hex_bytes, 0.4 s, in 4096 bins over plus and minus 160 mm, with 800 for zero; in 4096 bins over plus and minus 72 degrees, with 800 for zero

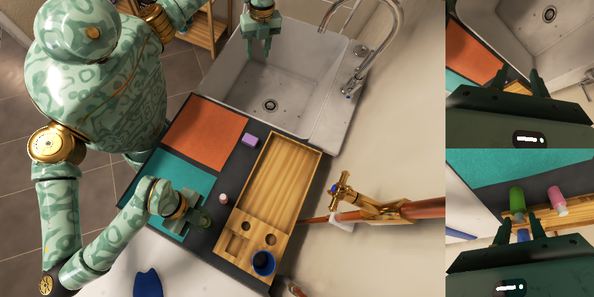R -75 661 24, 43 87 -23, 46 1 89, 37. L 98 556 535, 3 98 -18, 99 0 14, 45. Base. Camera 745, -3 94 35, 100 3 0

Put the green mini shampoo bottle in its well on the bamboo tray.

7FE8088067FA8027F3E47800800800800800800986800800800
